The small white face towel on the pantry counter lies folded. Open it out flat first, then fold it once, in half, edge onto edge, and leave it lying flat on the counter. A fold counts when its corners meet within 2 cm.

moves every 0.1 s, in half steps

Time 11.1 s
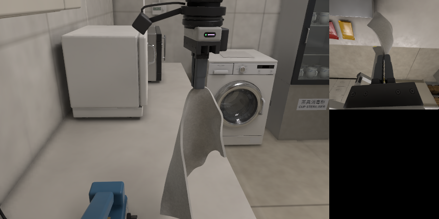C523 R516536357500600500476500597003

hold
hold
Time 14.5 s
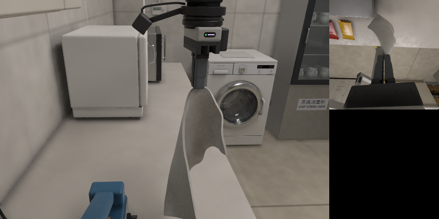C523 R516536357500600500476500597003

hold
hold
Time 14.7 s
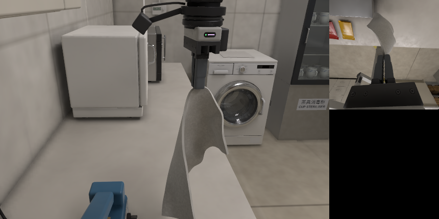C523 R516536357500600500476500597003

hold
hold
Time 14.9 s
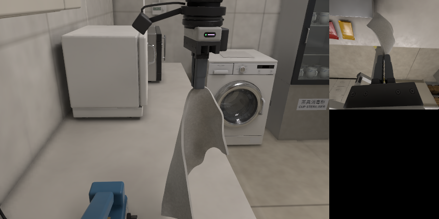C523 R516536357500600500476500597003

hold
hold
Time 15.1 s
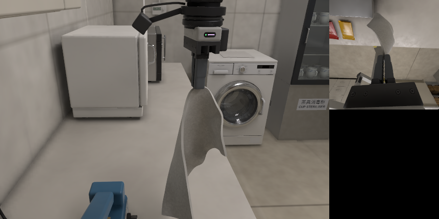C523 R516536357500600500476500597003

hold
hold
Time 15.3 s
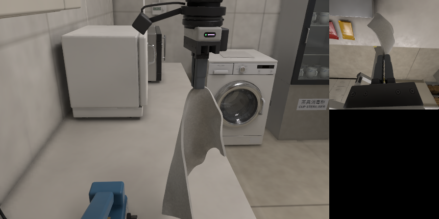C523 R516536357500600500476500597003

hold
hold
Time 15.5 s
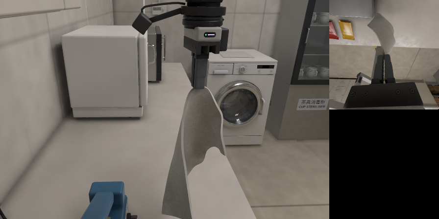C523 R516536357500600500476500597003

hold
hold
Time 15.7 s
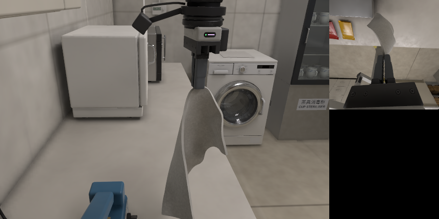C523 R516536357500600500476500597003

hold
hold
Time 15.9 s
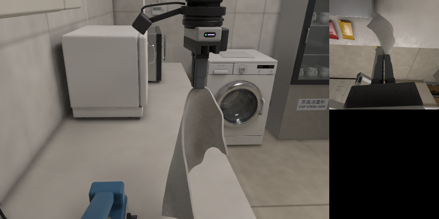C523 R516536357500600500476500597003

hold
hold
R499502502500516500500
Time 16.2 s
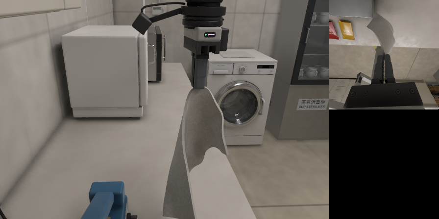C523 R516536357500600500476500597003

R498504504500532500500
R499506506500546500500
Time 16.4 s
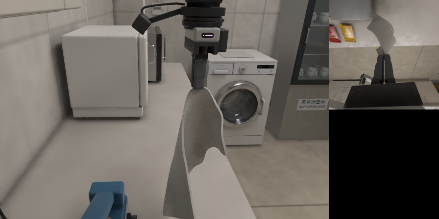C523 R516536358500600500487500599003

R498506508500556500500
R498506508500562500500
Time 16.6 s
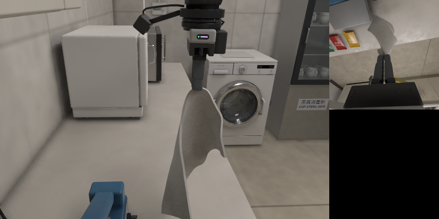C523 R515537358500600500507500600003

R498506508500564500500
R498508508500564500500
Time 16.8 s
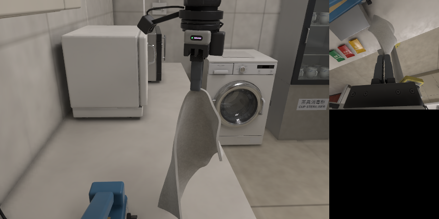C523 R515537359500600500530500595003

R498508508500560500500
R499506506500552500500
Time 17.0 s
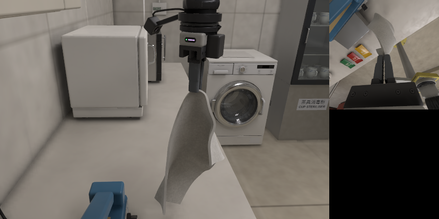C523 R515538360500600500550500587003

R499502506500542500500
R500502504500524500500
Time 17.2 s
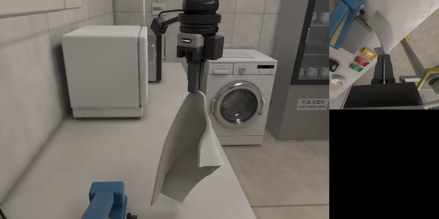C523 R515539360500600500561500580003

R499500502
hold
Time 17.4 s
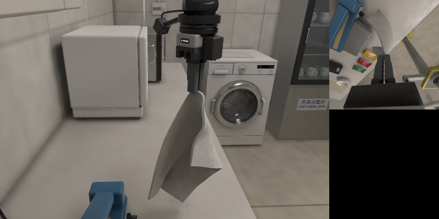C523 R515539361500600500566500575003

hold
hold
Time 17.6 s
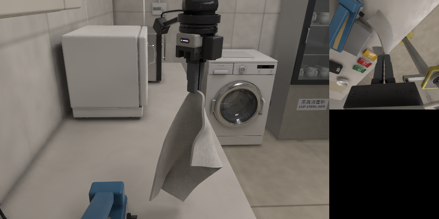C523 R515539361500600500566500575003

hold
hold
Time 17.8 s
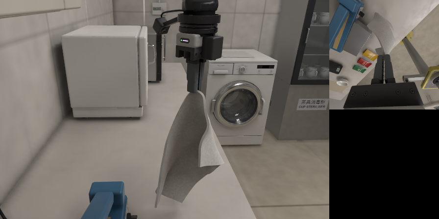C523 R515539361500600500566500575003

hold
hold
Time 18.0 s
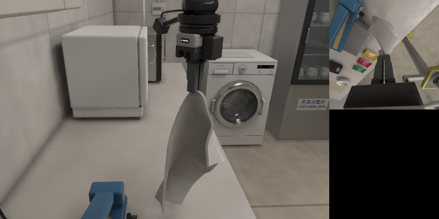C523 R515539361500600500566500575003

hold
hold
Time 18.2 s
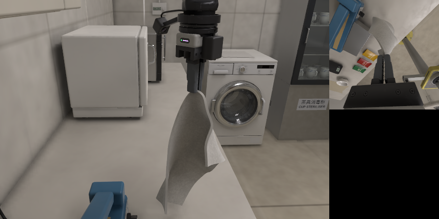C523 R515539361500600500566500575003

hold
hold
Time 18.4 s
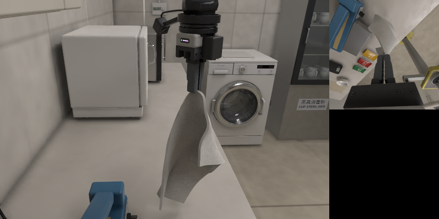C523 R515539361500600500566500575003

hold
hold
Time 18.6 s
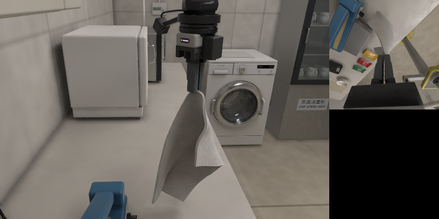C523 R515539361500600500566500575003

hold
hold
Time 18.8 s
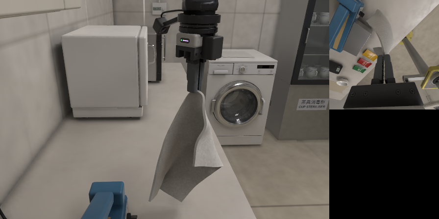C523 R515539361500600500566500575003

hold
hold
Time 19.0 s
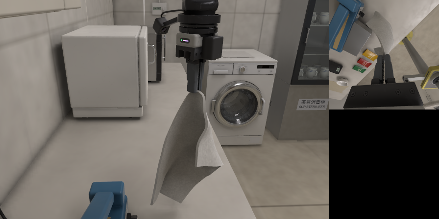C523 R515539361500600500566500575003

hold
hold
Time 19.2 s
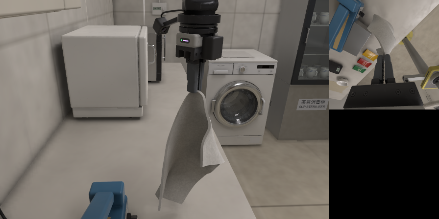C523 R515539361500600500566500575003

hold
hold
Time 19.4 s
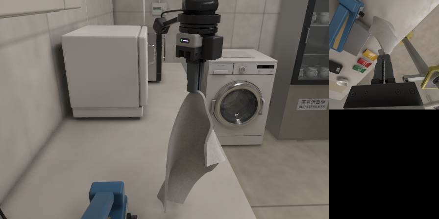C523 R515539361500600500566500575003

R497516519
R490534540
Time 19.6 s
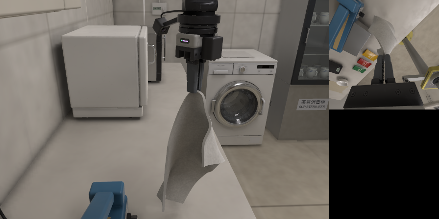C523 R515540362500600500566500575003

R487552559
R484564568500498500500
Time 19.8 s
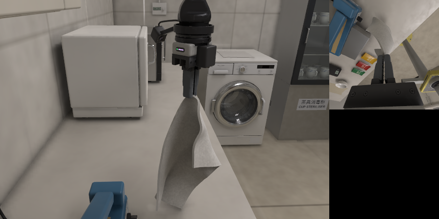C523 R513545368500600500566500575003

R483570573500494500500
R483574573500492500500
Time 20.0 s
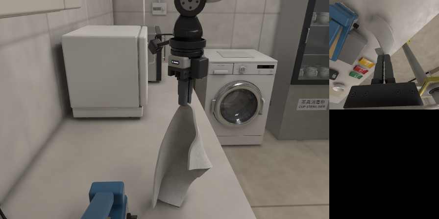C523 R511552376500600500564500577003

R482574572500490500500
R483572570500486500500
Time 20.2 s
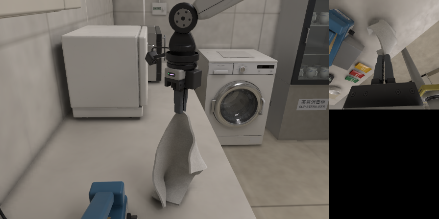C523 R510558381500600500562500578003

R483572570497478501500
R482572572495470502500
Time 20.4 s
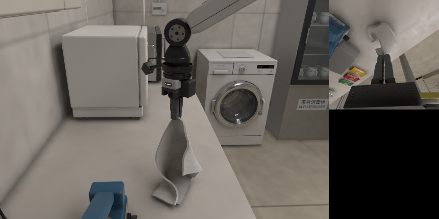C523 R508568391500600499555501583003

R482570572494462503500
R482570572492458502500
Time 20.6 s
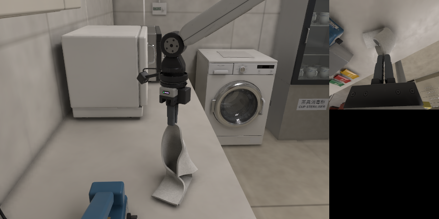C523 R506573396500600497547503588003

R482570572492456502500
R483572573492456502500
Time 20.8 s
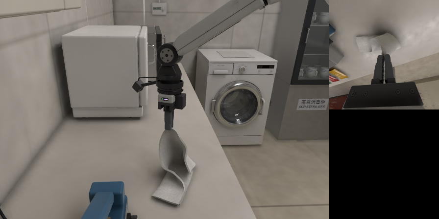C523 R504581404500600494533506594003

R484570571492456502500
R483570570492456502500
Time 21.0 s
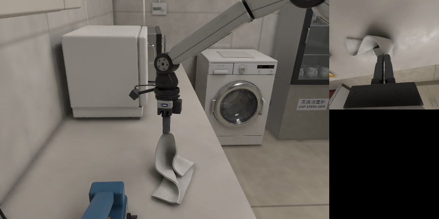C523 R502590414501599490514510599003

R482570572492456502500
R483572573492458502500
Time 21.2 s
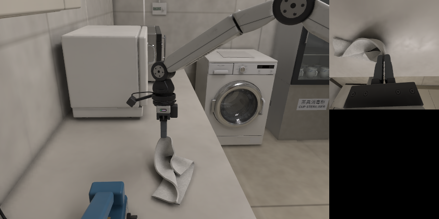C523 R500598421502599487498513599003

R484568571492464502500
R485564569495472502500
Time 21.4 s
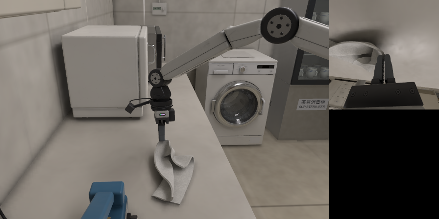C523 R498605429503599484484516597003

R493550569497482501500
R500534568
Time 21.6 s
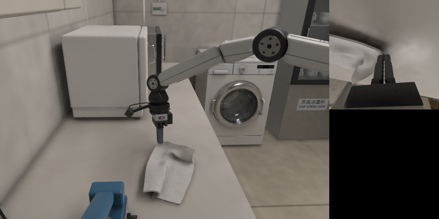C523 R497611436504598483477518596003

R506514560
R507504547
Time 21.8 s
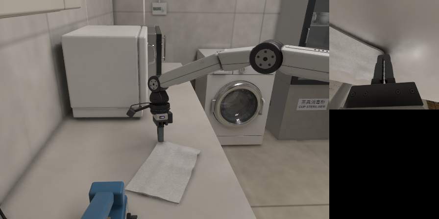C523 R498613442504598483477517596003

R504500527
R501502510
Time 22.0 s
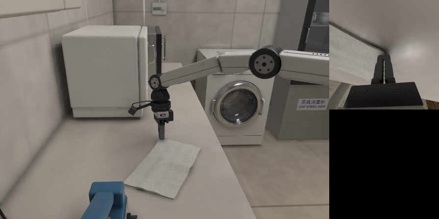C523 R498613446504598483477517596003

hold
hold
